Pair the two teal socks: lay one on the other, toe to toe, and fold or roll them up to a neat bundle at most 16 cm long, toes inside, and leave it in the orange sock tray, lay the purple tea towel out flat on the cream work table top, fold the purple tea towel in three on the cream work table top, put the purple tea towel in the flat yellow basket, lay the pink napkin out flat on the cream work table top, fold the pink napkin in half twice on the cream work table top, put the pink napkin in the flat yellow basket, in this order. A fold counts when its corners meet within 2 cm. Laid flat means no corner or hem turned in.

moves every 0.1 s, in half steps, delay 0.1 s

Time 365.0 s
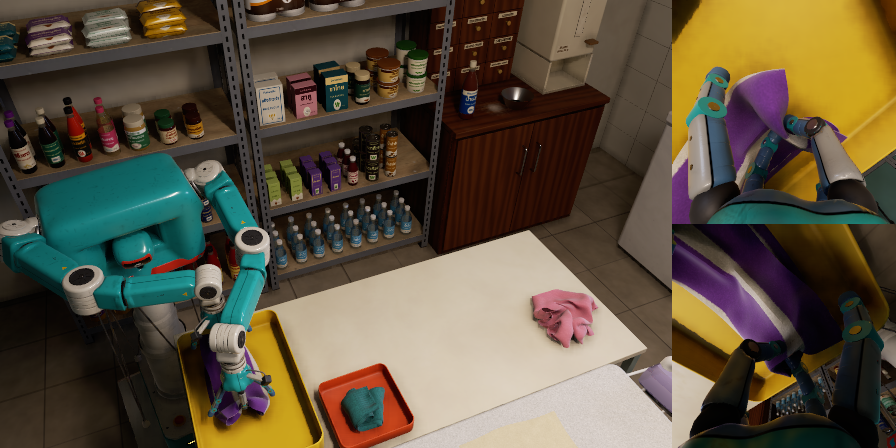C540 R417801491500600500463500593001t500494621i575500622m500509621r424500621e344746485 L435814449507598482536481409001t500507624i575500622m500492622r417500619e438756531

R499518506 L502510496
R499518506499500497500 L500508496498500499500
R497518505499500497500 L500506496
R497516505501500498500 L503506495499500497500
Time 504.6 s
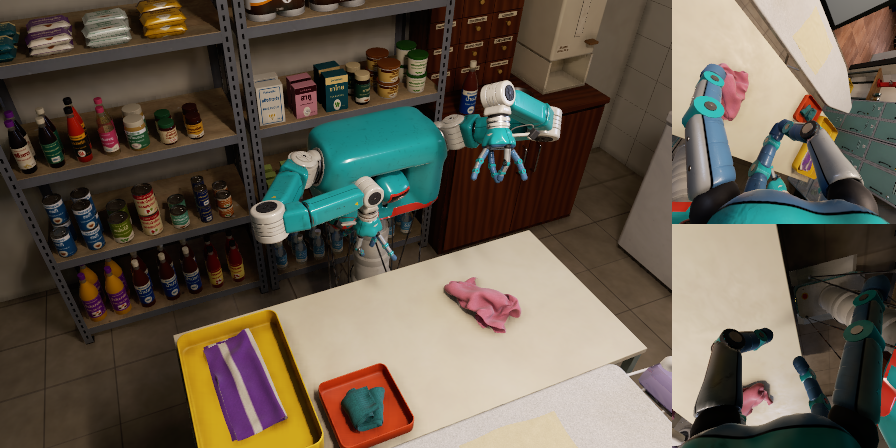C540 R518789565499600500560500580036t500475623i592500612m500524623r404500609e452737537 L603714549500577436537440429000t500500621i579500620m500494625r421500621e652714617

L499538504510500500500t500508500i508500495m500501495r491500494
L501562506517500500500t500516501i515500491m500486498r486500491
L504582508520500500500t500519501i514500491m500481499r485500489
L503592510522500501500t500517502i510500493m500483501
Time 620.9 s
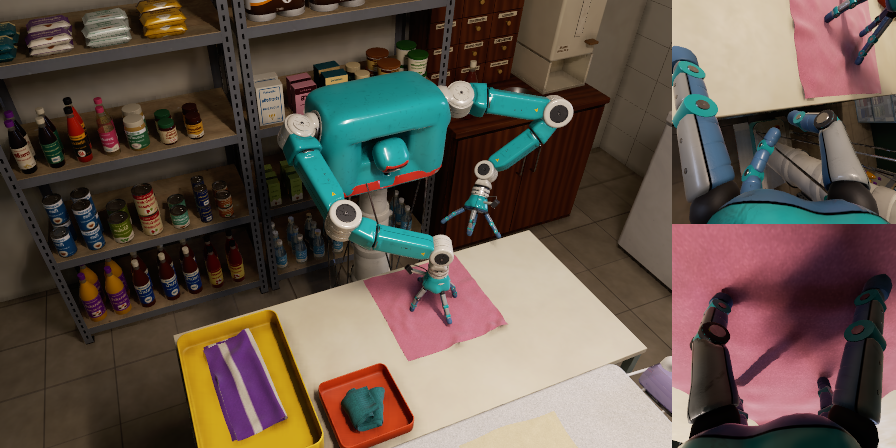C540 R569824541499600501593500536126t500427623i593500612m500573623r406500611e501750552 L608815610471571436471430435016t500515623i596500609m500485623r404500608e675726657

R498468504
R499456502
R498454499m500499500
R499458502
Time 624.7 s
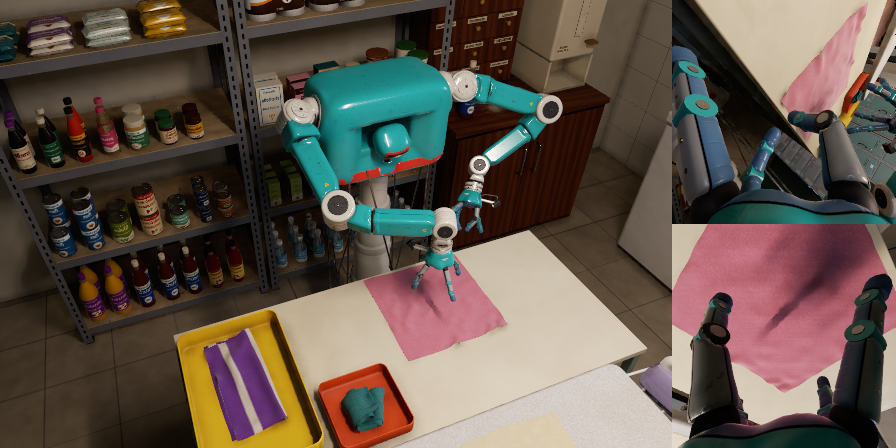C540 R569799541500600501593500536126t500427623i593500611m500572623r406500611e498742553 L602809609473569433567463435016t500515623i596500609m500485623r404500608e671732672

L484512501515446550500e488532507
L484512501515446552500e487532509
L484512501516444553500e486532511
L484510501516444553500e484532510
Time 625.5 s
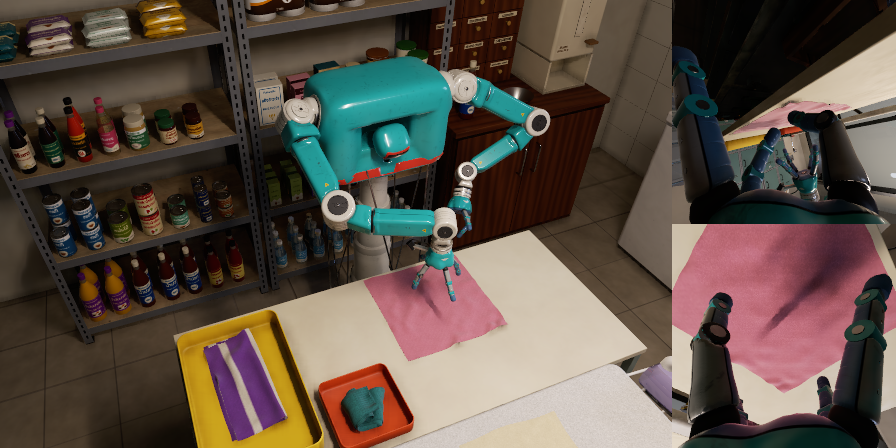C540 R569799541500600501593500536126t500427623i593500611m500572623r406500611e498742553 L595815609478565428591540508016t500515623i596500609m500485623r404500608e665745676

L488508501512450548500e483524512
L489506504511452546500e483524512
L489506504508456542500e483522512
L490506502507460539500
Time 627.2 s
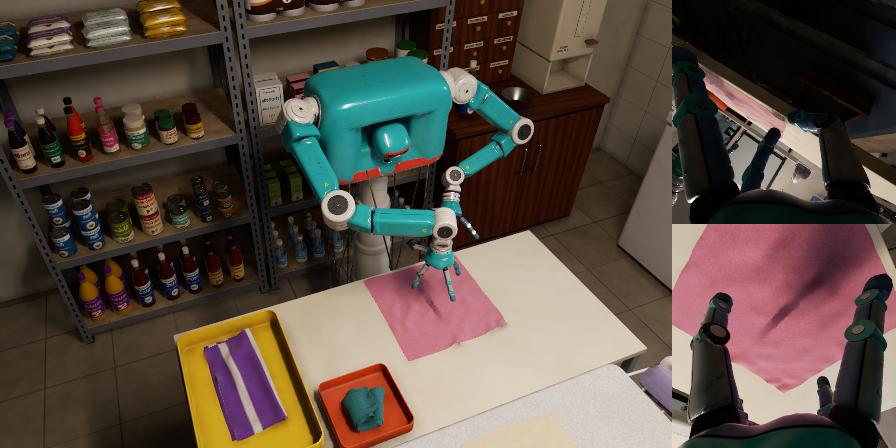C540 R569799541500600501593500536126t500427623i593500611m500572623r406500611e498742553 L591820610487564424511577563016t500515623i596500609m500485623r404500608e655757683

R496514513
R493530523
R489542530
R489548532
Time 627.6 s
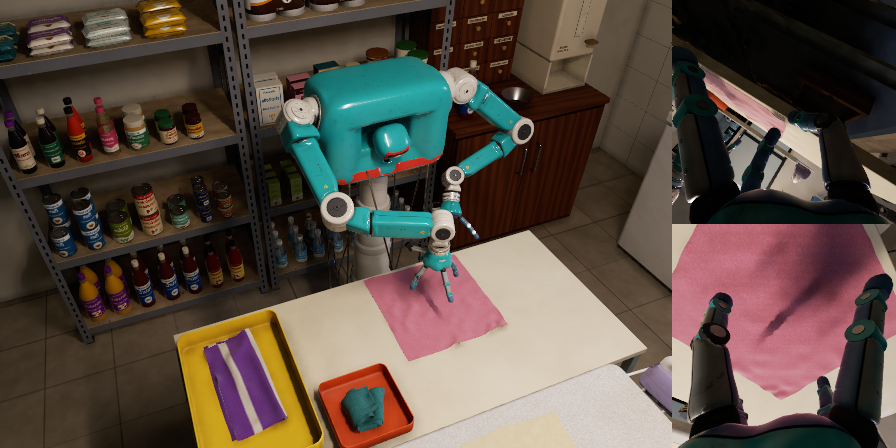C540 R568806545500600501593500536126t500427623i593500611m500572623r406500611e496746555 L591820610487564424511577563016t500515623i596500609m500485623r404500608e655757683

R489552528500502500500
R490552524
R491550518
R494544513
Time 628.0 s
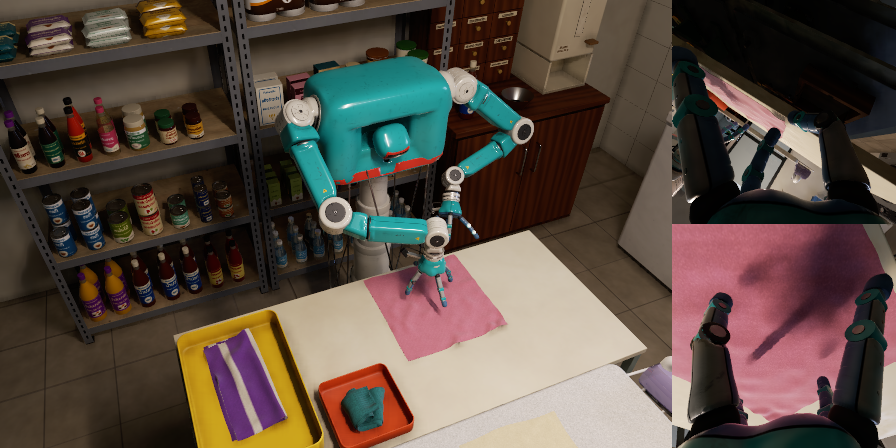C540 R566816550499600501594500535126t500427623i593500611m500572623r406500611e495751558 L591820610487564424511577563016t500515623i596500609m500485623r404500608e655757683

R496532507
R498520504
R500508500
R500500500
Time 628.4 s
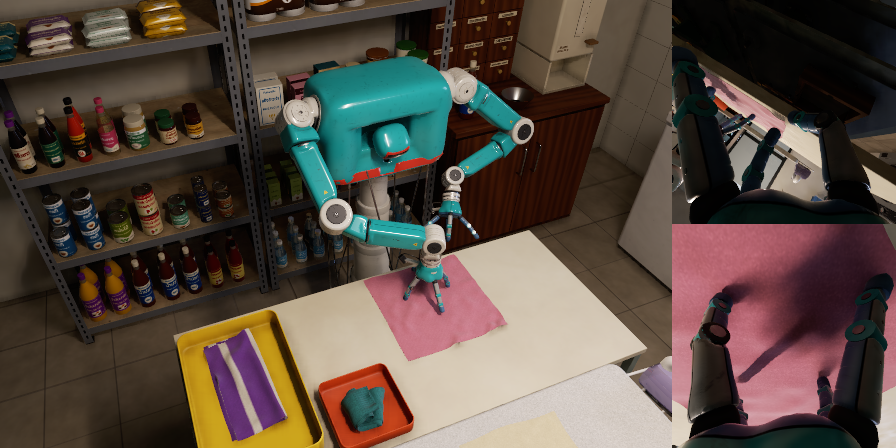C540 R565823551499600501594500535126t500427623i593500611m500572623r406500611e495754561 L591820610487564424511577563016t500515623i596500609m500485623r404500608e655757683

hold
hold
R497496505
R496496512
R493498519
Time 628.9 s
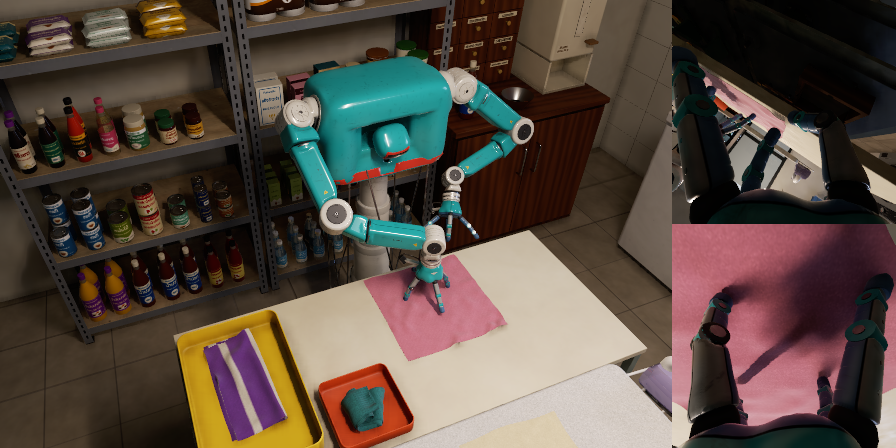C540 R565823552500600501594500535126t500427623i593500611m500572623r406500611e495754561 L591820610487564424511577563016t500515623i596500609m500485623r404500608e655757683

R491498522
R491496522i503500497r497500497
R491496522
R491498522
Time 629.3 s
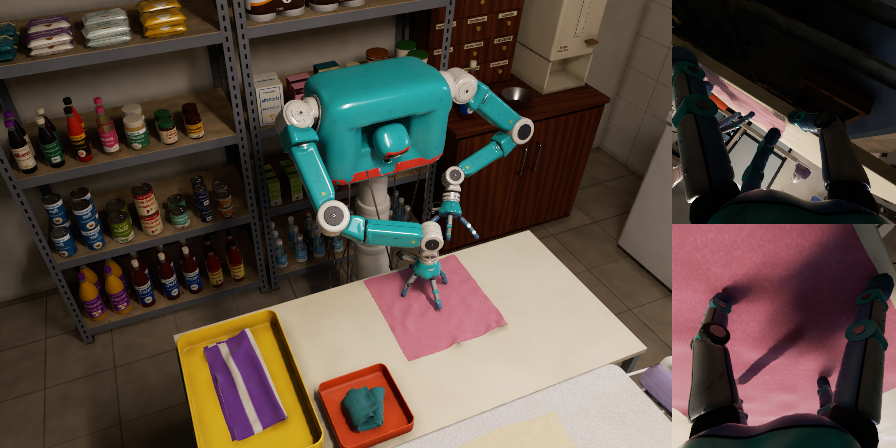C540 R564823556500600501594500535126t500427623i594500611m500572623r406500611e493756561 L591820610487564424511577563016t500515623i596500609m500485623r404500608e655757683

R491498522
R493496519
R494496513
hold
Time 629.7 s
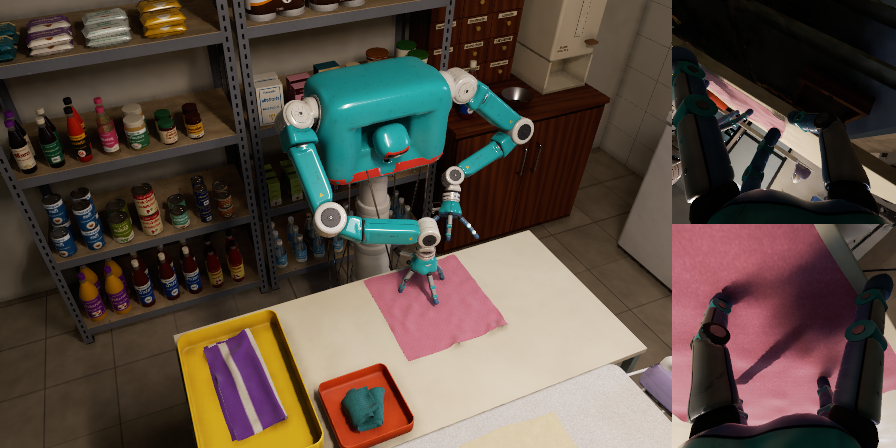C540 R562823560500600501594500535126t500427623i593500611m500572623r406500611e491757562 L591820610487564424511577563016t500515623i596500609m500485623r404500608e655757683

hold
hold
R496480503
R494464504500502500500
R493458501
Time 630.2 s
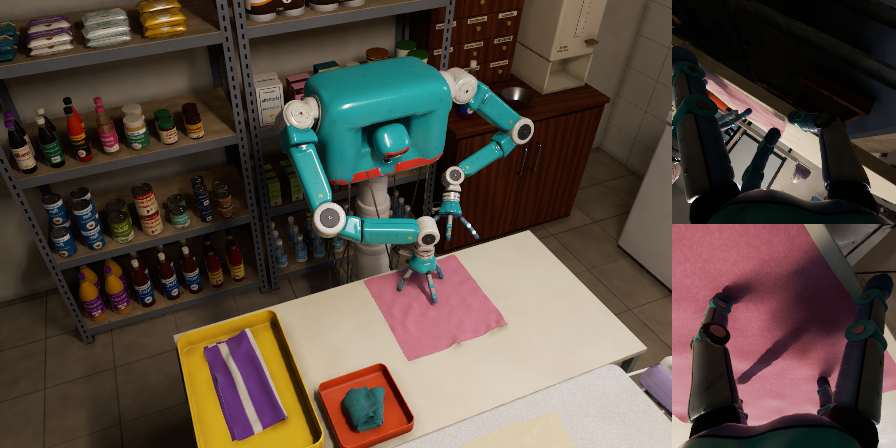C540 R561821561500600501594500535126t500427623i593500611m500572623r406500611e489757561 L591820610487564424511577563016t500515623i596500609m500485623r404500608e655757683

R494462499500502500500
R496476500
hold
hold
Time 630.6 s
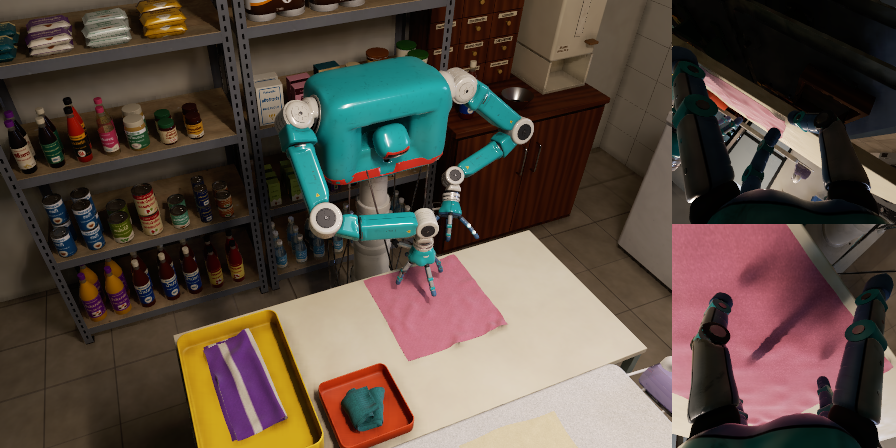C540 R560815561500600501594500534126t500427623i593500611m500572623r406500611e488756559 L591820610487564424511577563016t500515623i596500609m500485623r404500608e655757683

hold
R490490502497506496500t500509500m500492500r498500498
R481482502495514491500t500513500m500488500
R470476503494520486500t500511500m500489500
R463474506491522482500t500508499m500490499
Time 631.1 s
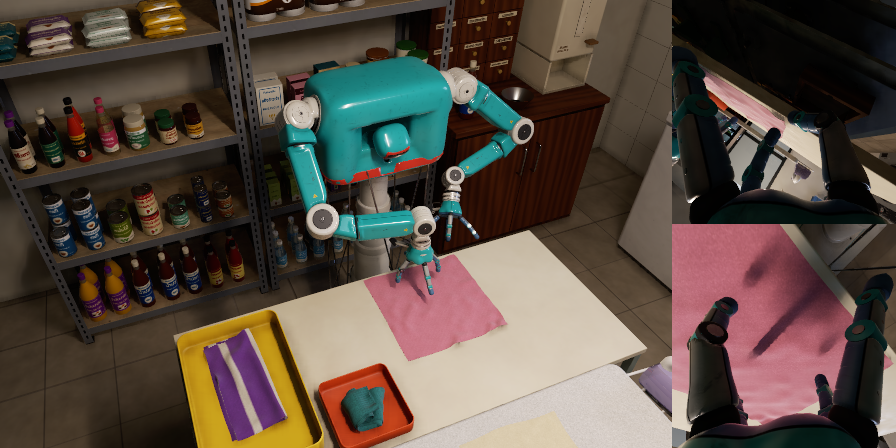C540 R558813561503600499596498529116t500435624i593500611m500565624r406500611e484757559 L591820610487564424511577563016t500515623i596500609m500485623r404500608e655757683

R458474508492524480500t500506500m500490500
R455474509492526480500t500506500m500489500
R454478511490528479500t500506500m500488500
R455482514490528479500t500507500m500489500
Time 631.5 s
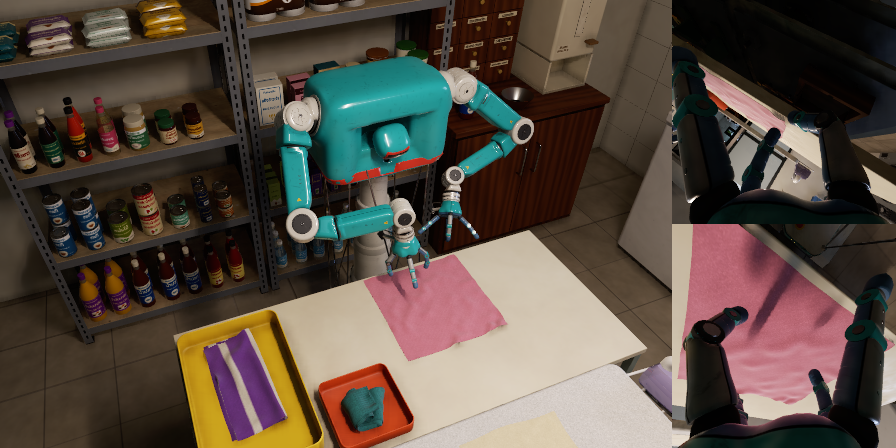C540 R549808563518598489598483509092t500445623i593500611m500551624r407500611e466761560 L591820610487564424511577563016t500515623i596500609m500485623r404500608e655757683

R454484515492526480500t500507500m500489500
R452488516492526480500t500508500m500488500
R452492516491526478500t500508500m500488500
R451496518492526476500t500507500m500487500
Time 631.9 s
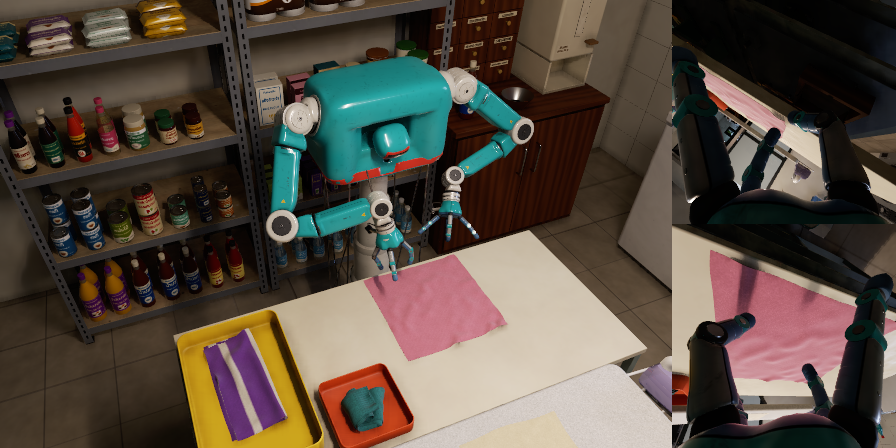C540 R539805566529593478594468491069t500455623i593500611m500537624r407500611e451766567 L591820610487564424511577563016t500515623i596500609m500485623r404500608e655757683

R450500520495524475500t500511500m500487500
R446504523497522474500t500512500m500494500
R441508524497520474500t500512500m500494500
R440510526497520474500t500513500
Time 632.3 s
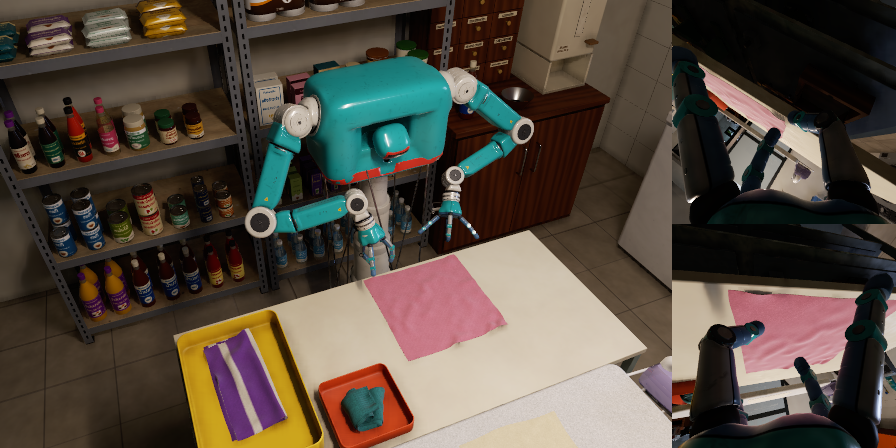C540 R528806570542585469584451476044t500468623i593500611m500525624r407500611e432768580 L591820610487564424511577563016t500515623i596500609m500485623r404500608e655757683

R441512529495520473500t500503499i502500498m500492498
R445516531496520471500t500503500i503500497m500498500
R450520529496520471500t500503500i502500498r498500498e431480586
R458522526497520474500i502500498m500502500
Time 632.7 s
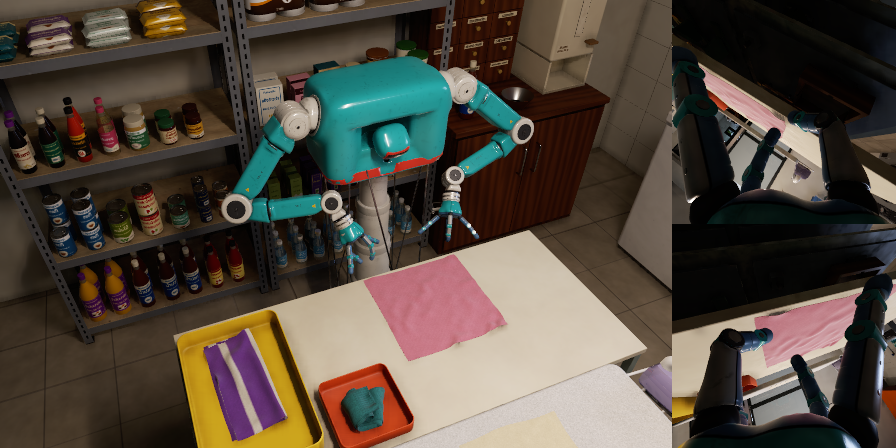C540 R516809576553575459567434466031t500475623i593500611m500520623r407500611e414764599 L591820610487564424511577563016t500515623i596500609m500485623r404500608e655757683

R467530522498518477500
R476538517500514482500i502500498r498500498
R486538515501508489500i504500496
R493530510501504494500r498500498
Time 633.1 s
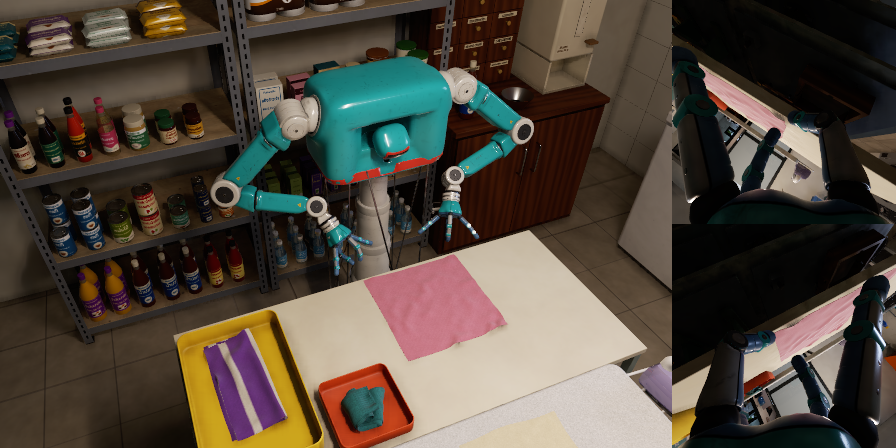C540 R510817580558566452552425460030t500478623i592500613m500521623r408500612e409763613 L591820610487564424511577563016t500515623i596500609m500485623r404500608e656757683

R496516504500502496500r496500496
hold
hold
hold
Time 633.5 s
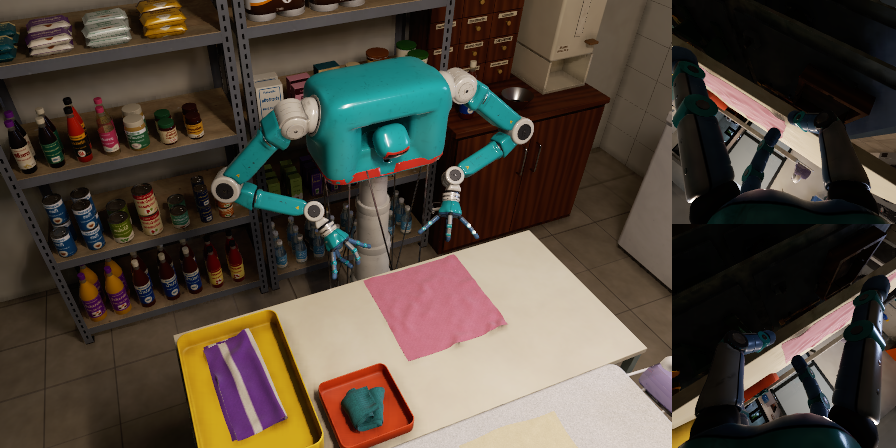C540 R509820581559564452549423459030t500478623i592500612m500522623r408500612e409764616 L591820610487564424511577563016t500515623i596500609m500485623r404500608e655757683

R507478495500498504500t500491500m500509500
R514458489500496509500t500483500m500517500
R524452483501492512500t500477500m500524500
R533458478503488517500t500475500m500527500
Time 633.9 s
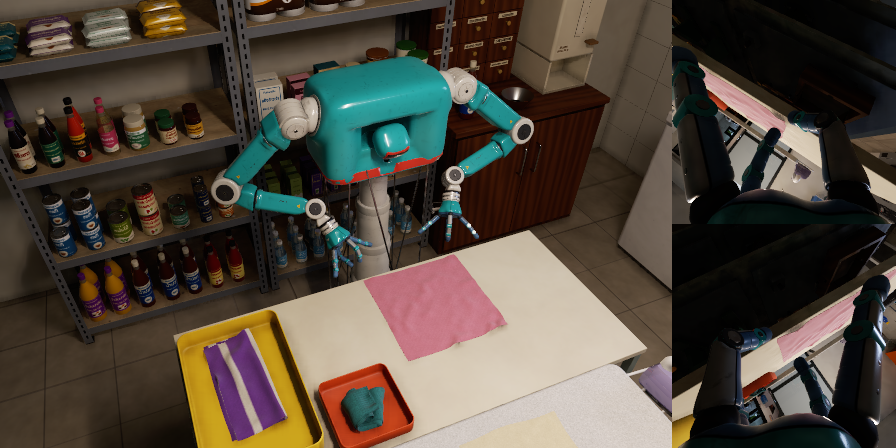C540 R511815579557567453554426460052t500466624i592500612m500532623r408500612e410764609 L591820610487564424511577563016t500515623i596500609m500485623r404500608e655757683

R543466477502484523500t500474500m500528500
R549472477504480529500t500473499m500528499
R554478477506476529500t500482499m500520499e577514398
R557484475504476529500
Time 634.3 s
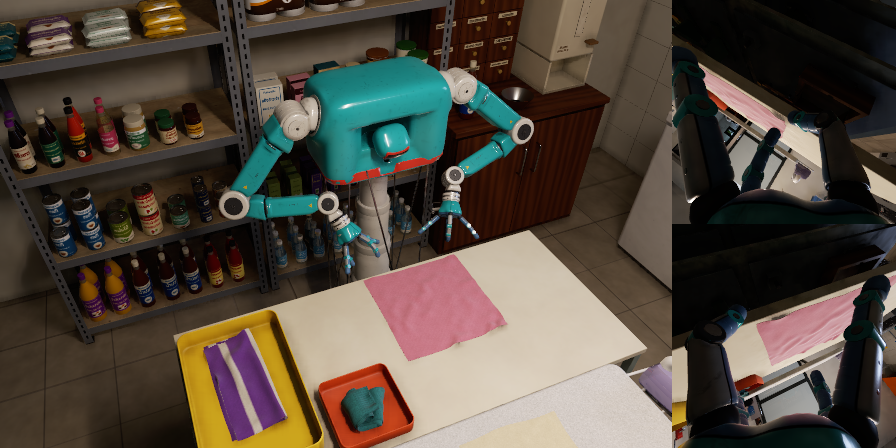C540 R519809575551576460568436465112t500437624i592500612m500562624r408500612e419767595 L591820610487564424511577563016t500515623i596500609m500485623r404500608e655757683

R561486472504478529500t500497500
R564488474503478530500t500499500
R563488476503476530500
R561492476506476529500
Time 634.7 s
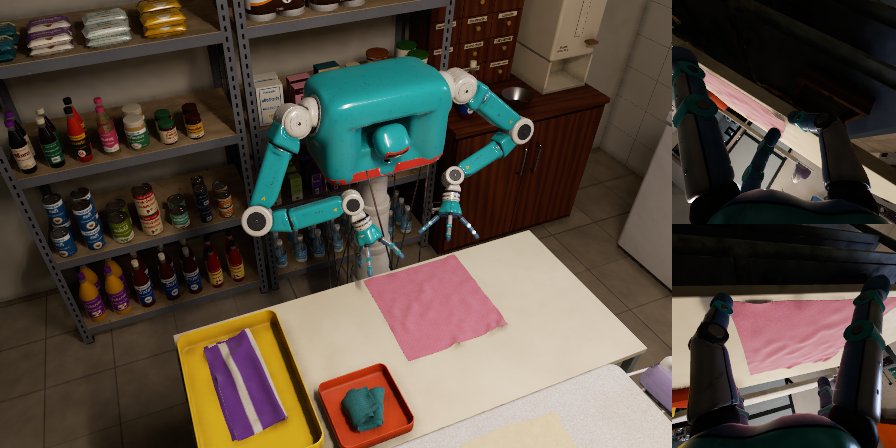C540 R532807570539587470586453477126t500427623i592500612m500573623r408500612e439769576 L591820610487564424511577563016t500515623i596500609m500485623r404500608e655757683

R559494476507476526500
R556496476508474524500
R555500478509472522500
R555506478508472520500
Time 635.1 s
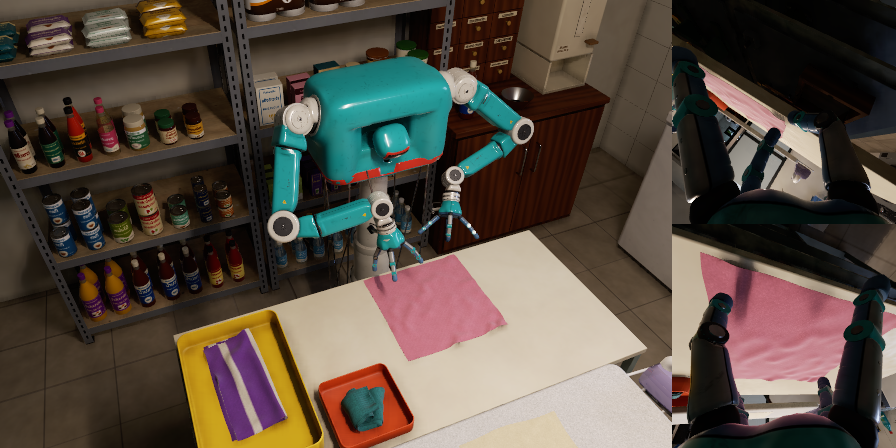C540 R544807565525595481596473493126t500427623i592500612m500573623r408500612e459765564 L591820610487564424511577563016t500515623i596500609m500485623r404500608e655757683

R555512478509472518500
R553516479511470519500
R546520483510470521500
R539522484508472520500
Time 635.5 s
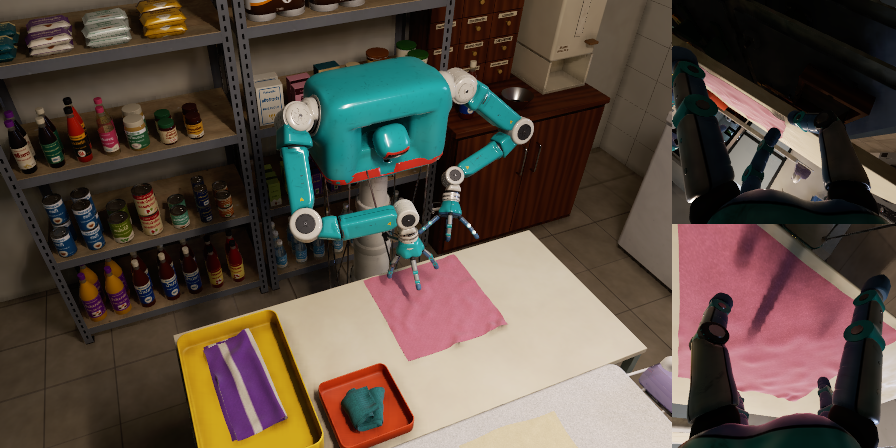C540 R556810560514599492598488513126t500427623i592500612m500573623r408500612e476759559 L591820610487564424511577563016t500515623i596500609m500485623r404500608e655757683

R530526488507474517500
R522528491506478514500
R513530495505486509500
R507526499501494503500
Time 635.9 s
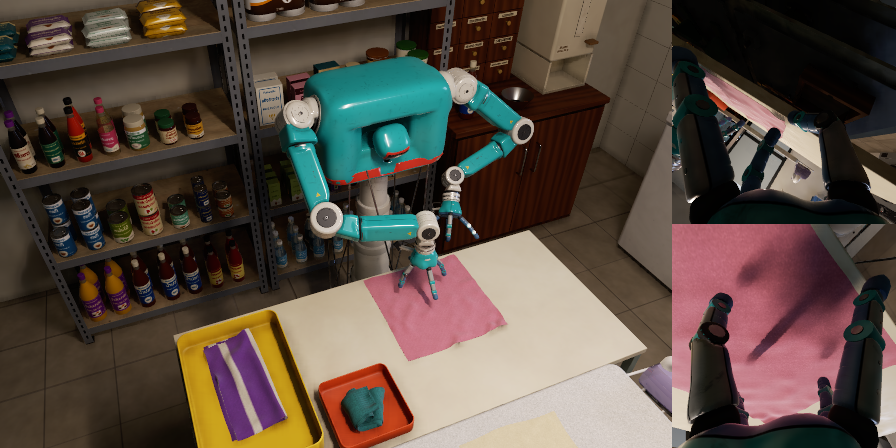C540 R563817557500600500594500533126t500427623i592500612m500573623r408500612e491755560 L591820610487564424511577563016t500515623i596500609m500485623r404500608e655757683

R502514501
hold
hold
hold
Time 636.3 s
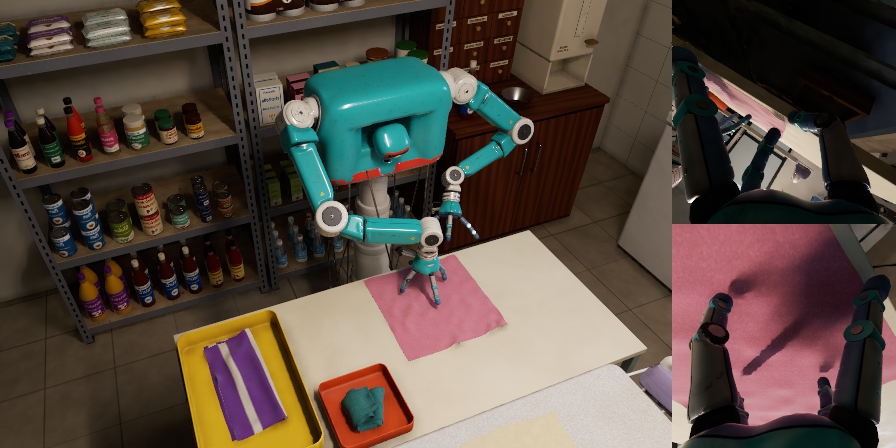C540 R563820557499600500594500535126t500427623i592500612m500573623r408500612e492755560 L591820610487564424511577563016t500515623i596500609m500485623r404500608e655757683

R500504500
R500512500
R499514502
R497510501
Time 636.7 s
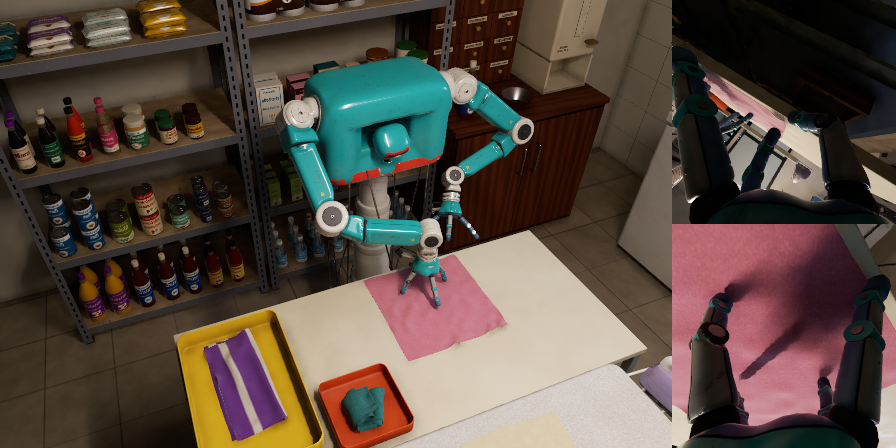C540 R563823557500600500594500534126t500427623i592500612m500573623r408500612e492756561 L591820610487564424511577563016t500515623i596500609m500485623r404500608e655757683

R497504501
hold
hold
R496498507
R496498513
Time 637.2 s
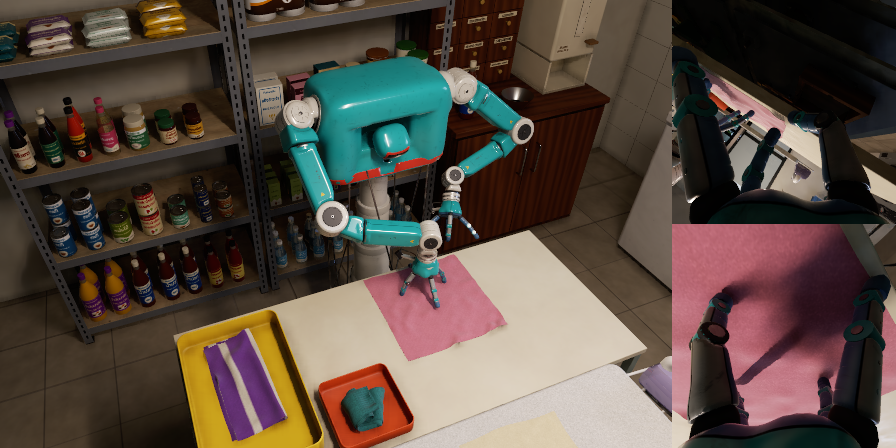C540 R563824557500600500594500534126t500427623i592500612m500573623r408500612e492756561 L591820610487564424511577563016t500515623i596500609m500485623r404500608e655757683

R493496519500498500500m500499500
R492496521m500499501
R494496521
R494496521
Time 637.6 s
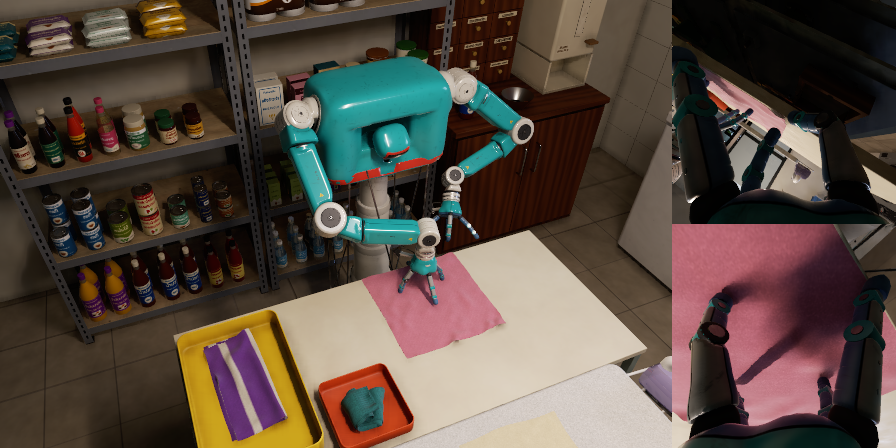C540 R562824560500600500594500535126t500427623i592500612m500573623r408500612e491758562 L591820610487564424511577563016t500515623i596500609m500485623r404500608e655757683

R493498523m500499500
R491498522
R494498517
R496498513
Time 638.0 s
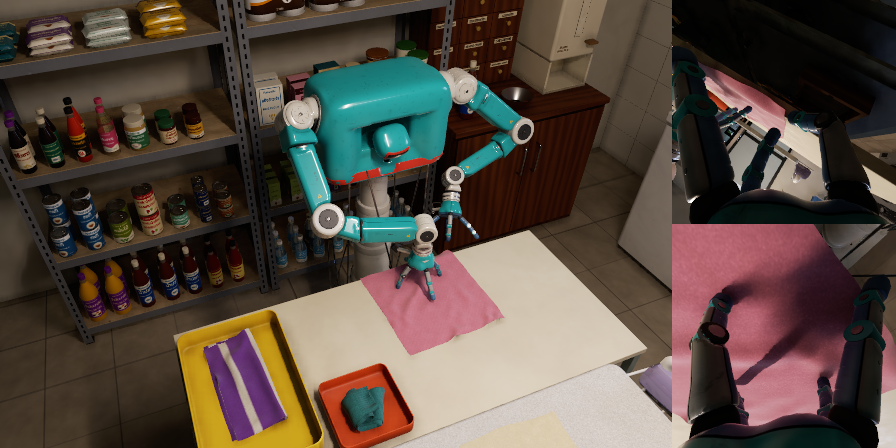C540 R560824565500600500594500535126t500427623i592500612m500573623r408500612e489759563 L591820610487564424511577563016t500515623i596500609m500485623r404500608e655757683

hold
hold
hold
hold
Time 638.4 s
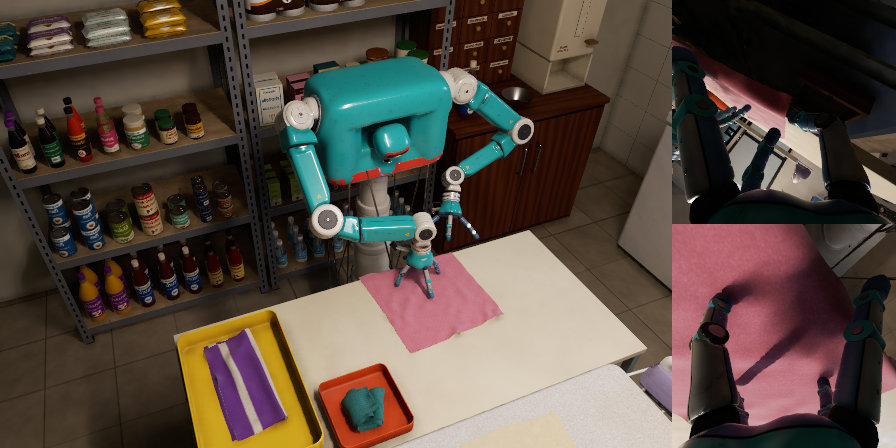C540 R560824567500600500594500535126t500427623i592500612m500573623r408500612e488760563 L591820610487564424511577563016t500515623i596500609m500485623r404500608e655757683

hold
hold
R499500502
R500500500501500498500t500501500
R500500500501502498500
